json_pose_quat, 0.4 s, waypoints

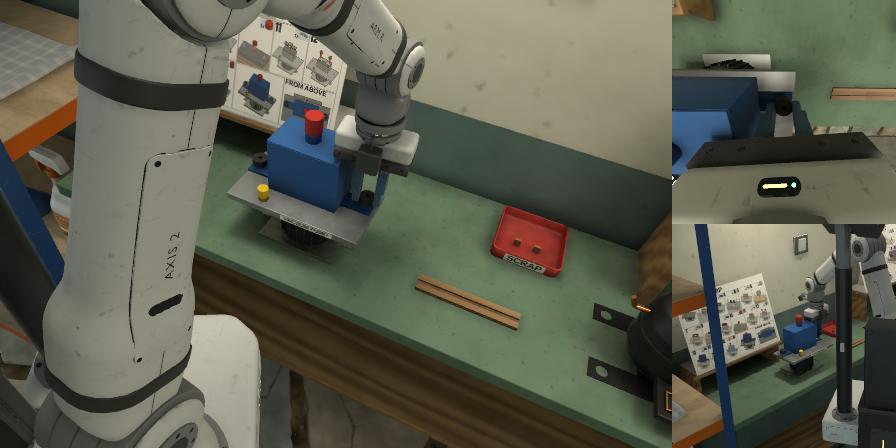R 337 360 131, 0 0 -100, 92 -40 0, 23. Base. Camera 206 -188 648, 11 68 -72, 99 -8 8
{"arm": {"position": [0.337, 0.360, 0.131], "rotation": [0.000, 0.838, 0.546, -0.001], "gripper": 0.023}, "base": [0.000, 0.000, 0.000]}

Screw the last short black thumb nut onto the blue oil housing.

{"arm": {"gripper": 0.038}}
